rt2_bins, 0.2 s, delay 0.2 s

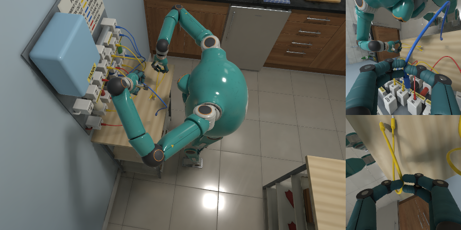R 334 -184 989, 13 -5 -99, 92 -37 14, 0, tips 0 -10 130, 12 6 132, -12 5 131. L 351 132 1278, -15 -69 -71, 15 70 -70, 0, tips 0 11 130, 12 -4 131, -12 -5 131. Base. Camera 104 743 2109, 7 -48 -88, -99 -15 0

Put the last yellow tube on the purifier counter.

0 129 123 116 127 126 128 255 128 128 128 128 128 128 128 128 128 128 128 128 128 128 128 255 128 128 128 128 128 128 128 128 128 128 128 128
